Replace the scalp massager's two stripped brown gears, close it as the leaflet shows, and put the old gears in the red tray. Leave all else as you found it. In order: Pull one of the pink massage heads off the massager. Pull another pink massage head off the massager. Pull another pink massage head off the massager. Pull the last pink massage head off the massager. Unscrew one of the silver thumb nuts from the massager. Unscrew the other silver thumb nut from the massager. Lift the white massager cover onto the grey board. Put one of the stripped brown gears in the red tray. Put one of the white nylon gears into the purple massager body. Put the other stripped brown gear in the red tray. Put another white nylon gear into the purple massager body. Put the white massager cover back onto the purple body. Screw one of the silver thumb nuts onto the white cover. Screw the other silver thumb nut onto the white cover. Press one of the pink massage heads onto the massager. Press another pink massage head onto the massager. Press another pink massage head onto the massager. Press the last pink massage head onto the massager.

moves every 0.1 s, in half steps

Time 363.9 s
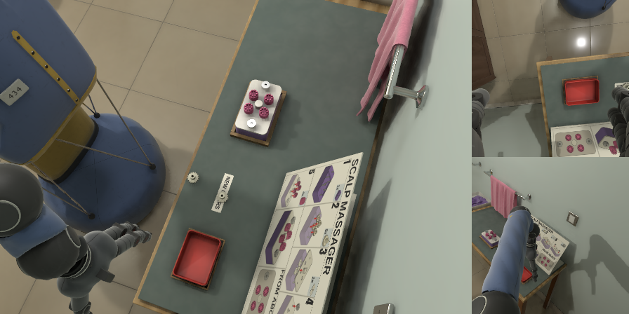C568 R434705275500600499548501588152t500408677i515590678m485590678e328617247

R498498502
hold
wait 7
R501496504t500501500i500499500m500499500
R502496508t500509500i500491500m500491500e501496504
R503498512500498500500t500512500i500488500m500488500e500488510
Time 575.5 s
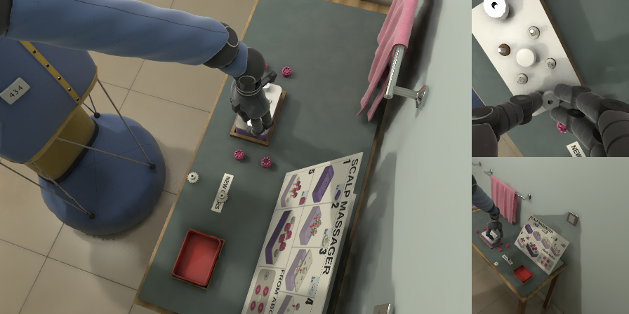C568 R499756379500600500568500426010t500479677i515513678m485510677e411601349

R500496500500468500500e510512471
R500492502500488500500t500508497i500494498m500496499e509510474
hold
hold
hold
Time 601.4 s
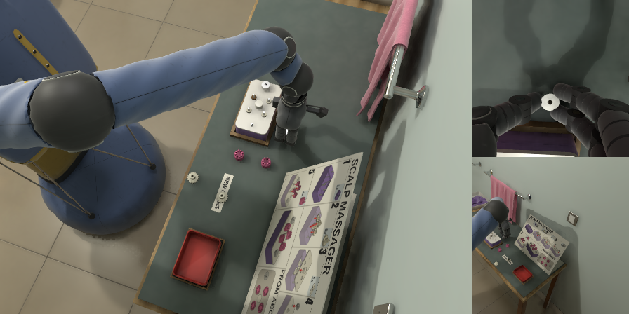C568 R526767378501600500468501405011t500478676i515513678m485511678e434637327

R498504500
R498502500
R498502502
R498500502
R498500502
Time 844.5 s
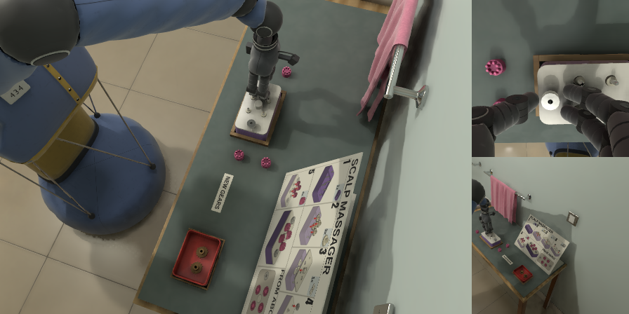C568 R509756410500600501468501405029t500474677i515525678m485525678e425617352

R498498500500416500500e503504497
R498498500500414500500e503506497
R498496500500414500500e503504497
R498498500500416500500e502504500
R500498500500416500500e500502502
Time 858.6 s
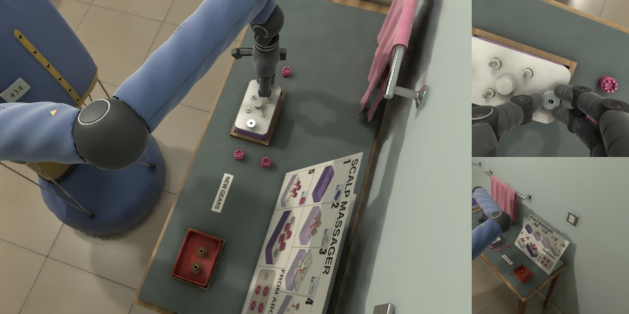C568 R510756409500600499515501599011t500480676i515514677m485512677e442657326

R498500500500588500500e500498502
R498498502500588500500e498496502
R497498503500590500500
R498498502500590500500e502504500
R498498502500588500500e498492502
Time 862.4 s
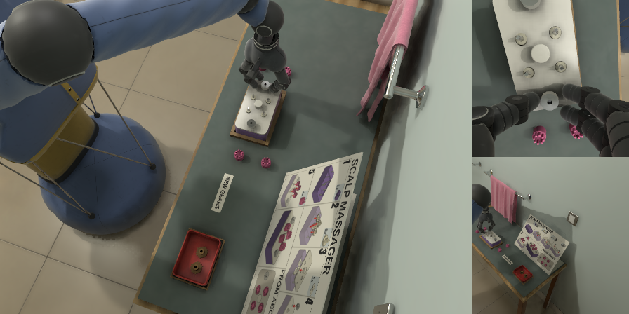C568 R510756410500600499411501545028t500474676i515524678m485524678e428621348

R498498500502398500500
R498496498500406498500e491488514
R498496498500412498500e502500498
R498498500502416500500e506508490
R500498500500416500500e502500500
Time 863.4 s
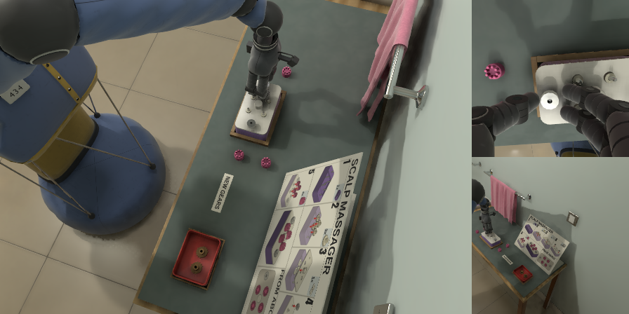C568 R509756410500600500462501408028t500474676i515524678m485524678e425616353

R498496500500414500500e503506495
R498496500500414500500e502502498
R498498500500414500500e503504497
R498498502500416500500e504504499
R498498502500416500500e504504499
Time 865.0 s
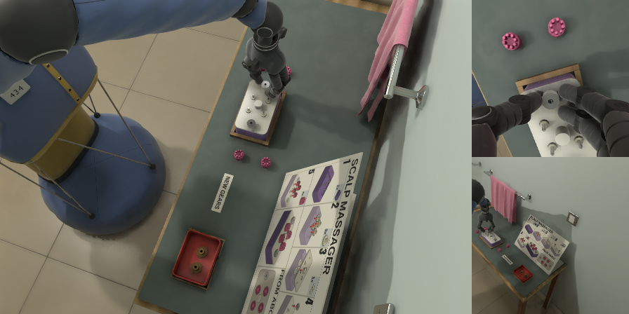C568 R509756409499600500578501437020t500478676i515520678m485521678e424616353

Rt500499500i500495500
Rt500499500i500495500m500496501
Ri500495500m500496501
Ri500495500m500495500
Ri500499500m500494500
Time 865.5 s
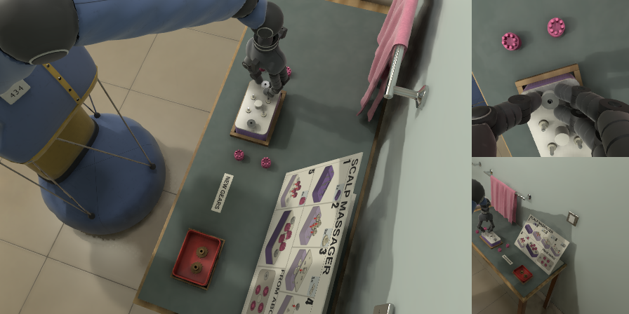C568 R510756409499600500578501437015t500477677i515514679m485515678e424616353

Rm500494500
R496498501500510500500m500494500
R496498501500528500500t500503499i500495498m500498498
R498498502500552500500t500506498i500493497m500497497e524536460
R498498502500574500500t500508497i500492497m500496497e533552446
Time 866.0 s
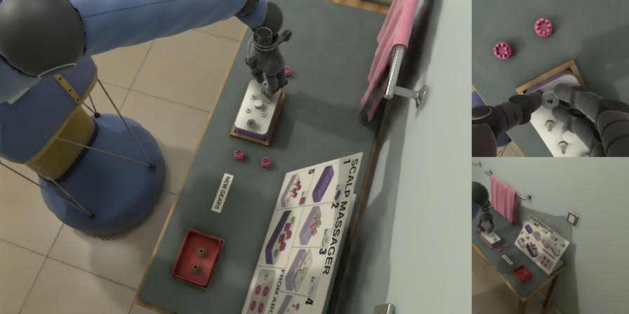C568 R510756410500600501558501419012t500478676i515513678m485513678e426619349

R498498500500588500500t500508497m500493497
R498498502500594500500
R498498502500594500500
R498498502500594500500i500493498
R498498502498592500500
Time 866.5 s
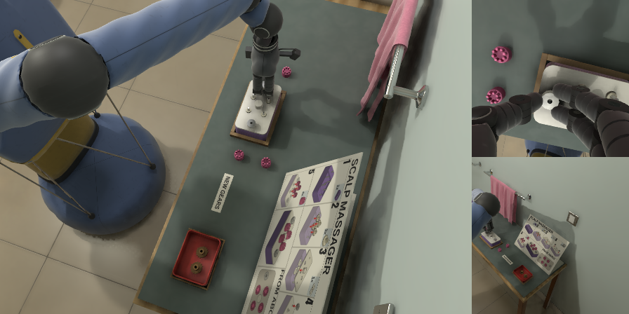C568 R510756410500600501477502403011t500479676i515512678m485512678e432630338

R498498502498592500500
R498498502498592500500
R498498500500588500500
R498498500500586500500e510522492
R498498500500590500500
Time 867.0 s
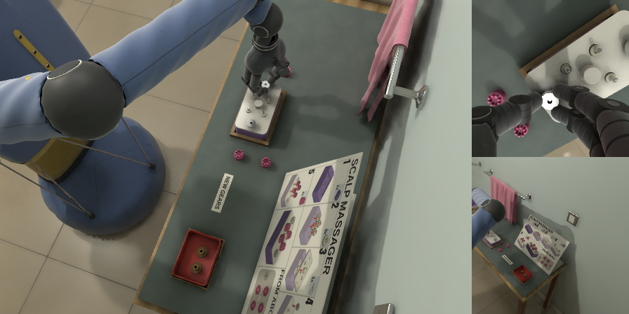C568 R510756410501600500413501451011t500479676i515512678m485512678e436639333

R498498500500592500500
R500498500500594500500
R500498500498594500500e514534491
R498498500498592500500
R498498500500592500500e510530492
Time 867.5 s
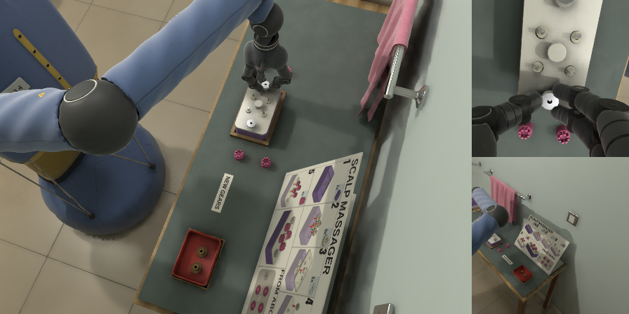C568 R510756410501600500406501533011t500479676i515512678m485512678e440647329

R498498500500592500500e505520495
R498498500500590500500e502508502
R498498500500588500500e501496506
R498498500500588500500
R498498500500588500500e500498502
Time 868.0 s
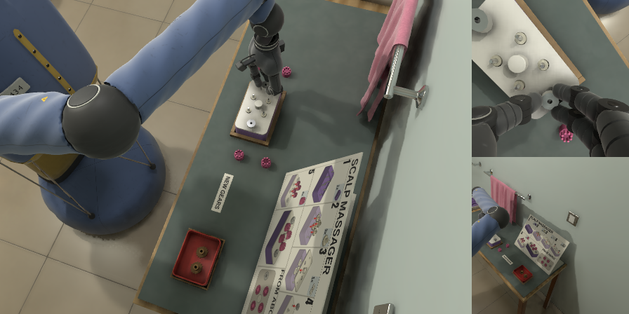C568 R510757410500600499461501592011t500479676i515512678m485512678e440649328

R498498500500590500500e500498502
R496496501500588500500
R498498500500588500500e502506500
R498498500500590500500e498500502
R496498501500592500500e502510500
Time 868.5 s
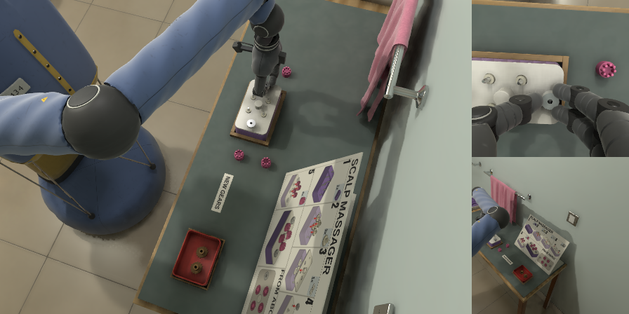C568 R510756409500600499533501594011t500479676i515512678m485512678e440649328

R496498501500592500500e502504500
R498498500500590500500e502504500
R496498501500588500500e502500500
R498498500500590500500e500500500
R498498500500578500500e497488507
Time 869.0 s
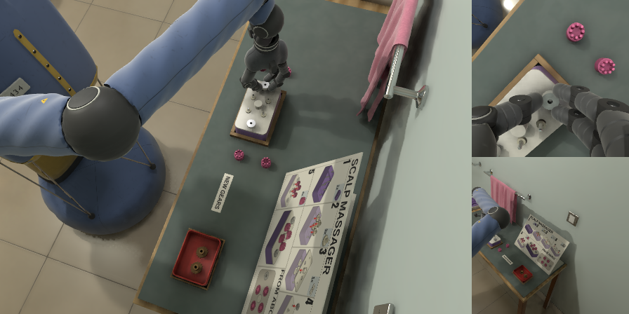C568 R510757409499600500595501532011t500479676i515512678m485512678e440649328

R498498500500558500500e492476512
R498498500500536500500e492476510
hold
Rt500505499m500496499
Ri500494498
Rt500504499i500495498
Rt500502499i500498499m500498499
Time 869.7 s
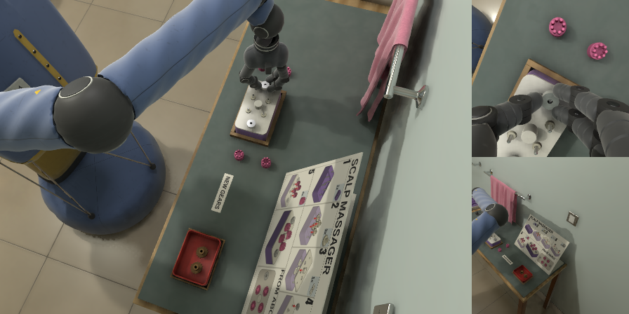C568 R510756409499600500599501511013t500478676i515513679m485513678e439645330

Rt500500499i500501500m500500499
Rt500498500i500502500m500502500
Rt500497500i500503500m500503500
Rt500496500i500504500m500504500
Rt500494500i500512500m500511500
Rt500497500m500509500
Rt500501500i500507499
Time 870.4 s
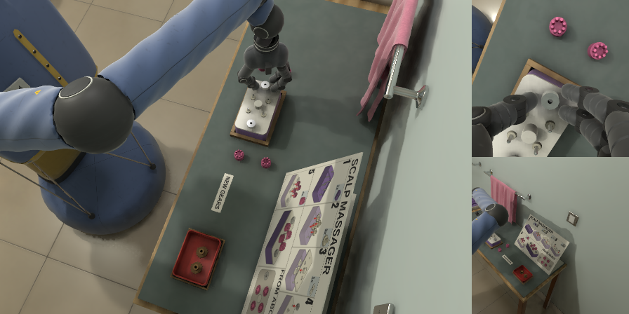C568 R510757409499600500599501511029t500472676i515524678m485523678e439645329

hold
hold
R498496502500484500500
R498496502500462500500i500499500
R498498502500434500500e491478514
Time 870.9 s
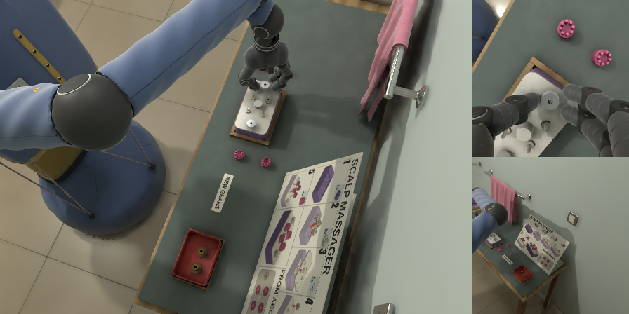C568 R510757409499600500596501529028t500474676i515525678m485524678e438644330

R498498500500412500500
R498496500500398500500e485462524
R498496500500394500500
R498498500500392500500e484460528
R498498502500392500500
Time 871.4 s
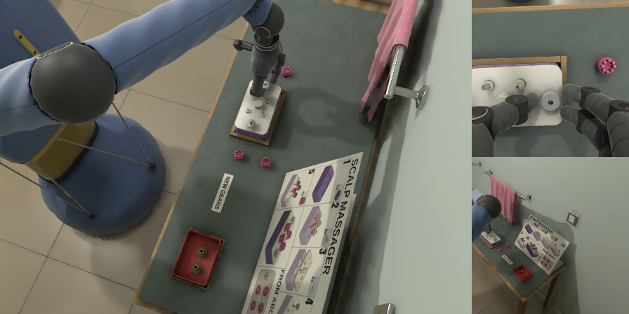C568 R510757409499600499532501595028t500474676i515524678m485524678e434634337

R500496502500394500500e483460532
R498498500502394500500
R498496500502394500500e479462533
R498498500500392500500
R498496500500394498500
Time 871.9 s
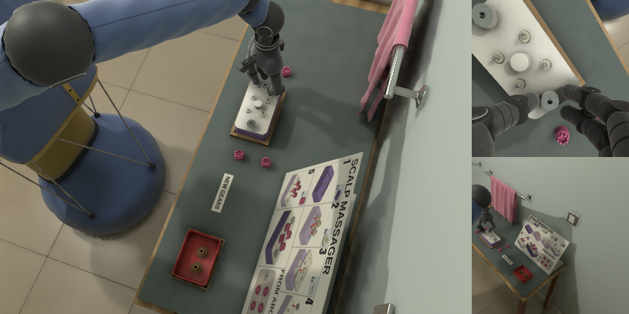C568 R510757410500600499439501579028t500474676i515524678m485524678e429623347

R498496500502394500500e480466539
R498498500502400500500e486476530
R498498500500408500500e495490513
R498498500500414500500e502504498
R500496500500416500500e502502498
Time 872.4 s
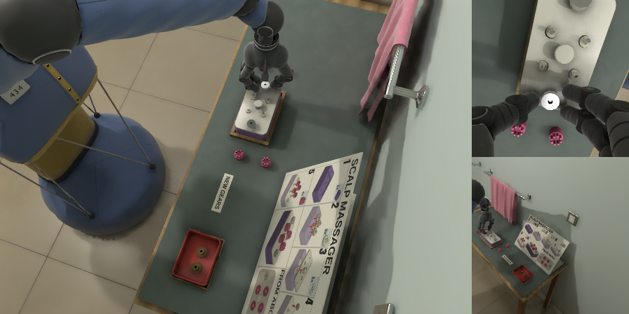C568 R510757410500600500400500504028t500474676i515524678m485524678e425617353

R498496500500416500500e501504496
R498496500500416498500e501502496
R496498501500414500500e502502498
R498496500500414500500e503504495
R498498502500416500500e502504498
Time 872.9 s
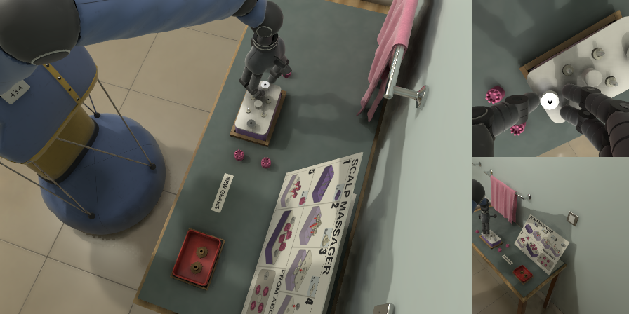C568 R510756410501600500426501432028t500474676i515524678m485524678e425617353

R498498500500416500500e503504497
R500496500500414500500e503502497
R500498500502414500500e502502498
R498498502500416500500e503506495
R498496500500416500500e502504498
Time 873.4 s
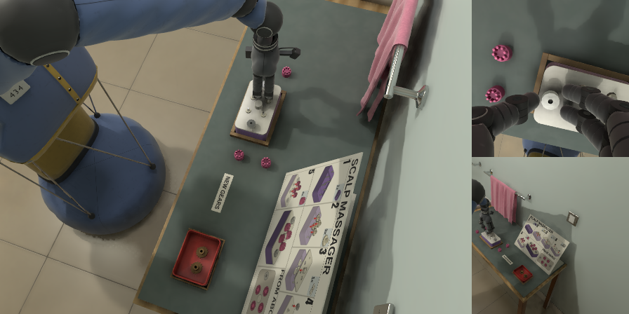C568 R509756410500600501488501401028t500474676i515524678m485524678e425617352

R498496500500414500500e503506497
R498498500500414500500e503504497
R498498500500414500500e504504499
R500498500500420500500e505506497
R498498500500430500500e503506497
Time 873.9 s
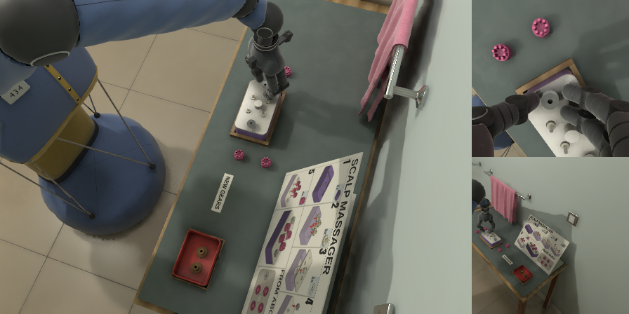C568 R510756409499600501566501425028t500474676i515524678m485524678e425617352

R498498500500448500500
R498496502500472500500
hold
R498498500
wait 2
R498500500t500500501m500499501
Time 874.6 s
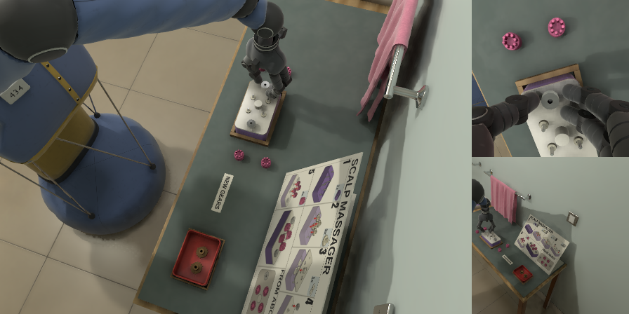C568 R510756409499600501578501438028t500474676i515524678m485524678e424616353

Rt500503500i500496500m500496500
Rt500504500m500495500
R498498500500502500500t500505500m500494500
R498498500500516500500t500504500i500496500m500495500
R498498500500532500500t500499500m500495500e518526469
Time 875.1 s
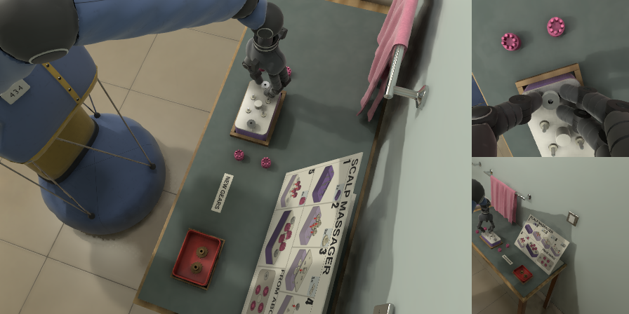C568 R509757409499600501575501434018t500478677i515520678m485518678e425617352

R498498500500552500500i500496501m500495500e527540453
R500498500500566500500i500496501m500495500
R498498500500572500500i500495500m500498500
R497498503498574498500i500494500m500500499
R497498503498574500500i500494500
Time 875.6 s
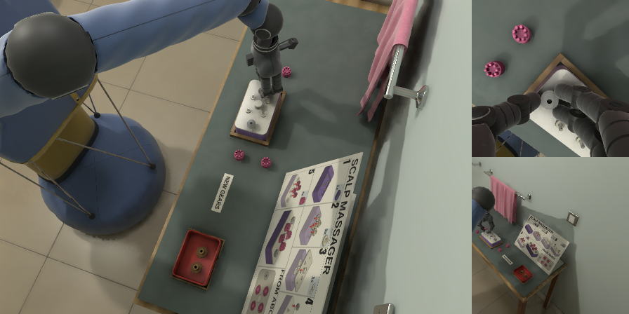C568 R509756409500600501526501404015t500476677i515514678m485514678e430625342

R498498502500574500500i500499500m500499500
R498498500500574500500t500504499i500498498m500496499
R498498500498574500500t500507498i500496497m500493498
R498498502498574500500t500509497i500495497m500492497
R498498502500574500500
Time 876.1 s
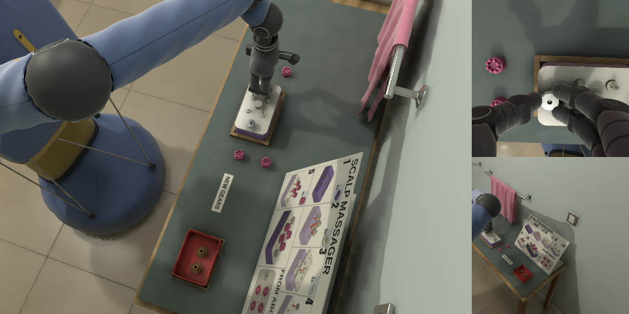C568 R510756410500600501459501409012t500478676i515512677m485513678e434633337

R498498500500574500500i500494498
R498498500500574500500
R498498502500574500500e509520496
R498496502500574500500i500495498
R498496502498574500500
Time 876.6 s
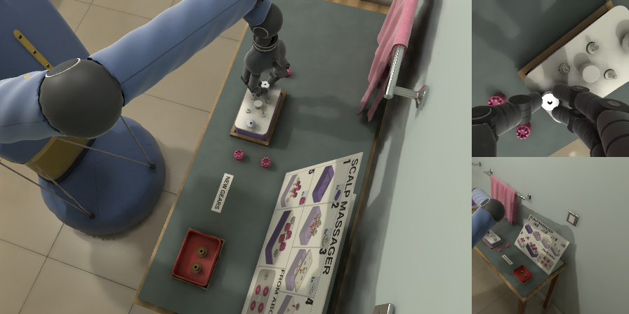C568 R510756410501600501411501455011t500478676i515511677m485513678e436639333

R498498500500576500500
R498498500500576500500e510522492
R498498500500574500500e506512499
R498498502498574500500e502500508
R498498500500574500500e499496506
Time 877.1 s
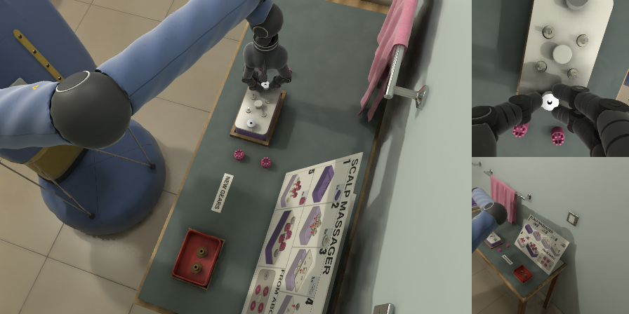C568 R510757410501600500401501515011t500478676i515511677m485513678e438643331

R498498500500574500500
R498498500500574500500e499500504
R498498500500574500500
R498496500500574500500e501498504
R498498500500574500500e501496504
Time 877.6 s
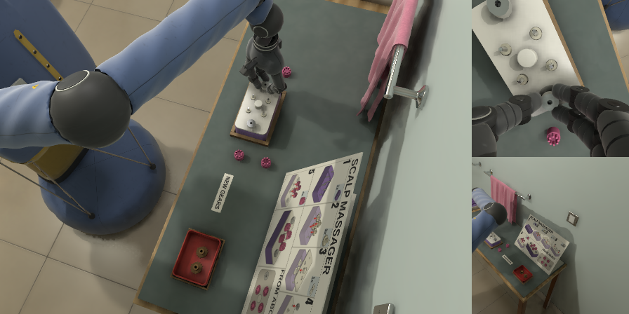C568 R510757410500600500439500579011t500479676i515511677m485513678e438643331

R498498500500576500500
R498498500500574500500e504508499
R498498498500574500500e499498504
R498496500498574500500e500502502
R498496500500574500500e500498502
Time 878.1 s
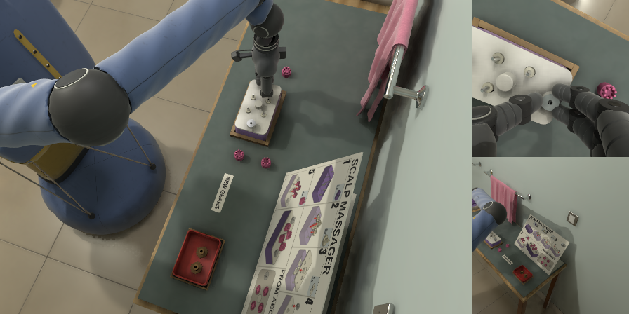C568 R510757410500600499503501600011t500479676i515511677m485513678e438643331

R498496500500574500500e502502500
R498496500500576500500e505512495
R498498500500576500500e500504500
R498496500500574500500e500502500
R498496500500574500500e500500500
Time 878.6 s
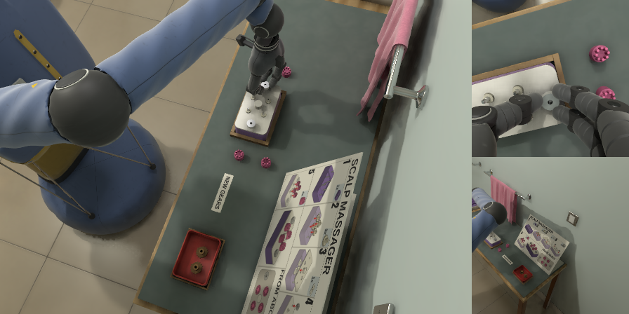C568 R510757409499600500566501576011t500479676i515511677m485513678e438643331

R498498498500574500500e500500500
R498496498500574500500
R498496500500572500500i500496499m500491497e510524490
R498498500500560500500
R498496500500544500500t500506498i500497499m500491497e502502502
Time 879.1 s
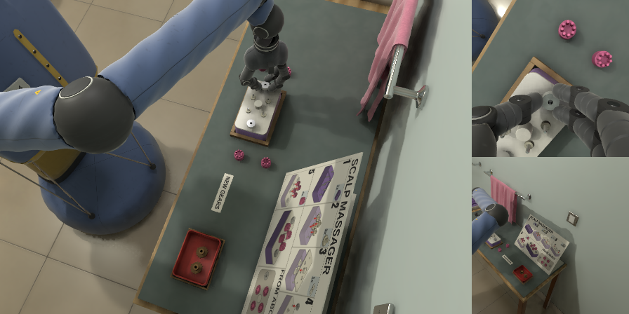C568 R510757409499600500597501526012t500479676i515511678m485514678e439646329

R498498500500524500500t500507498i500496499
Ri500497499m500490496
R498498500500500500500i500497499m500489496
R498496500500498500500
hold
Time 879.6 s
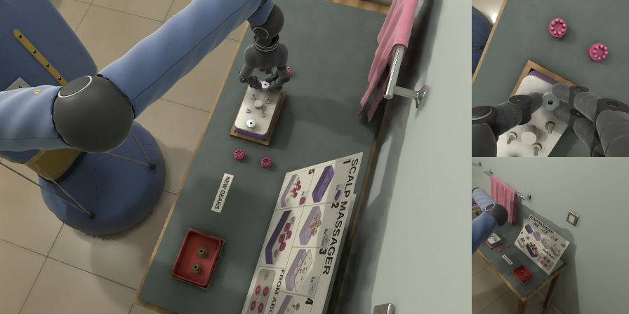C568 R510757409499600501599501511012t500479676i515511678m485514678e439645329

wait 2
Rt500506498m500490496
Rt500503499i500499499m500496498
Rt500499500i500501500m500501500
Rt500498500i500502500m500502500
Rt500497500i500503500m500502500
Rt500496500i500504500m500503500
Rt500494500i500514500m500510499
Rt500497500i500516500
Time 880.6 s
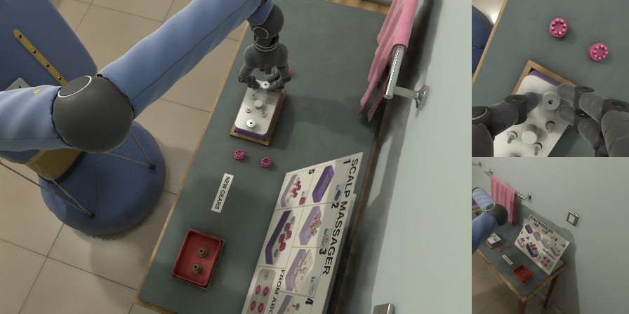C568 R510756409499600501599501511027t500472676i515520678m485523678e438645329

Rt500500501m500506499
Rt500501500i500503500
Rt500501500
R498496500m500499501
R498492500
R498486500i500499500
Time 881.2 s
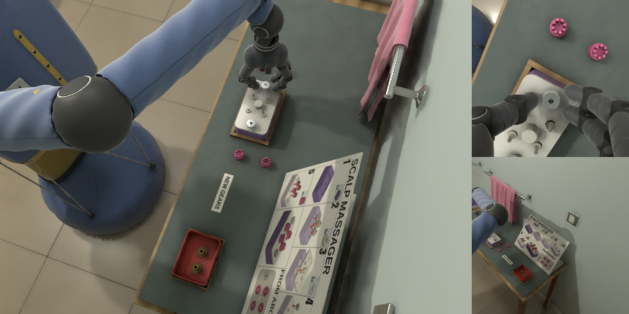C568 R510756409499600501599501512031t500473676i515526678m485526678e438644329

R498480502
R498484502
hold
hold
R498494502t500498500i500501500m500502499
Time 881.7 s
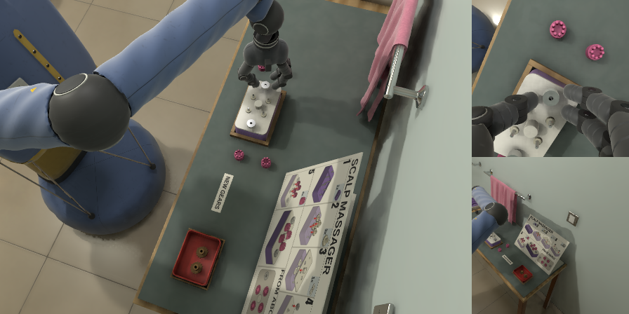C568 R510753409499600501599501512030t500473676i515526678m485525679e438643330

R498488509500498500500
R496486521500492500500t500499500
R495486534500484500500m500501500
R495490544500474500500
R497496550500466500500
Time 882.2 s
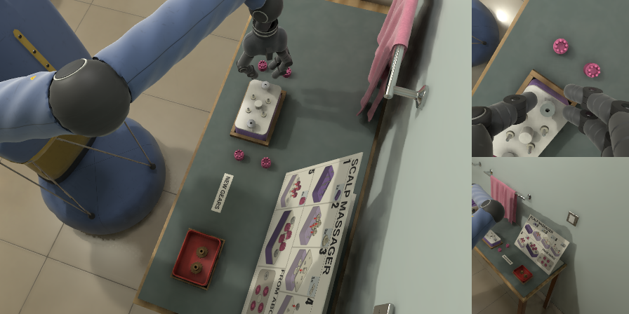C568 R509751416499600501597501523033t500471677i515527678m485527678e438641335

R496500554500462500500e503490553
R496500554500462500500
R495502552500462498500
R495508550500462498500
R495520544500466500500
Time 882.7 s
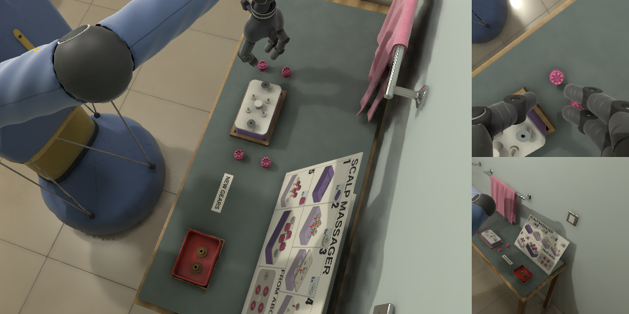C568 R509752429499600500583501555033t500471677i515527678m485527678e439639348

R496532536502470500500
R496538521502482500500
R497534507e510518506
R498524500
R496514501
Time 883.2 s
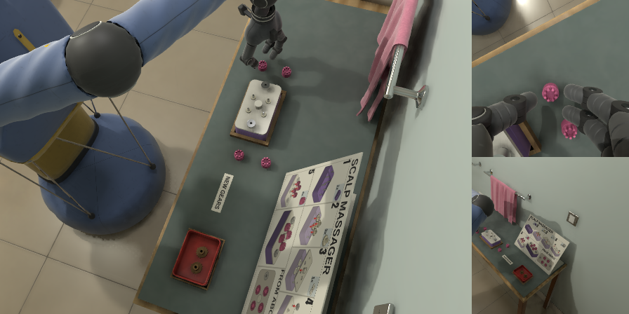C568 R508761435499600500575501566033t500471677i515527678m485527678e441643353

hold
R498500500
hold
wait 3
R497496497
hold
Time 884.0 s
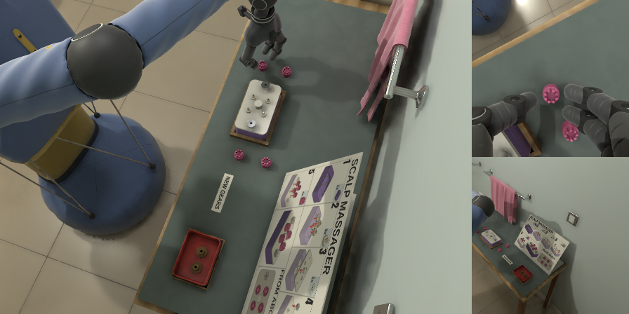C568 R508762434499600500575501566033t500471677i515527678m485527678e441643352

hold
hold
R498502500
R498508500
R498512498
R498514498
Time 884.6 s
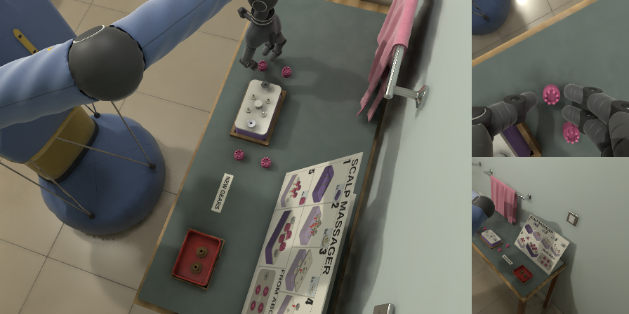C568 R508764434499600500575501566033t500471677i515527678m485527678e441644352

R498514498
R498516498
R498514498
R498512500
R498506500
